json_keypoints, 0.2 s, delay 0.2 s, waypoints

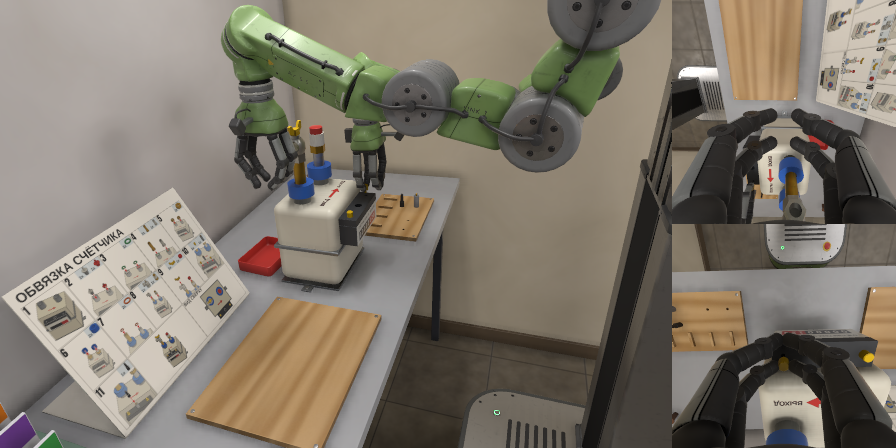R 481 -125 913, -5 0 -100, -1 100 0, 0, tips 18 -7 146, 18 6 146, -18 12 148, -18 -14 147. L 592 153 1031, 0 1 -100, 100 -1 0, 15, tips 19 15 147, 18 -15 146, -18 -15 146, -18 15 147. Base. Camera 147 891 1370, 35 -81 -46, -93 -36 -7
{"right": {"points": [486.6, -124.8, 1032.5, 480.6, -134.8, 912.7, 480.5, -114.8, 912.6], "thumb": [18.3, -7.4, 146.3], "index": [18.4, 5.7, 145.9], "middle": [-18.4, 12.1, 147.5], "ring": [-18.4, -13.7, 147.1]}, "left": {"points": [592.2, 152.3, 1150.8, 609.6, 153.0, 1030.8, 575.1, 153.2, 1030.8], "thumb": [18.8, 15.2, 146.6], "index": [18.4, -15.4, 146.2], "middle": [-18.4, -15.4, 146.4], "ring": [-18.4, 15.4, 146.5]}, "base": [0.0, 0.0, 0.000]}

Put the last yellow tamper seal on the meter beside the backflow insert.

{"right": {"points": [488.7, -125.7, 1026.6, 481.1, -135.7, 906.8, 481.0, -115.7, 906.8], "thumb": [18.2, -4.2, 144.4], "index": [18.4, 1.6, 145.0], "middle": [-18.4, 4.2, 144.9], "ring": [-18.4, -6.2, 144.6]}, "left": {"points": [592.1, 153.2, 1150.9, 609.4, 153.5, 1030.9, 574.7, 153.5, 1030.9], "thumb": [18.8, 14.9, 146.5], "index": [18.4, -15.5, 146.2], "middle": [-18.4, -15.1, 146.4], "ring": [-18.4, 15.2, 146.3]}, "base": [0.3, 0.0, 0.000]}
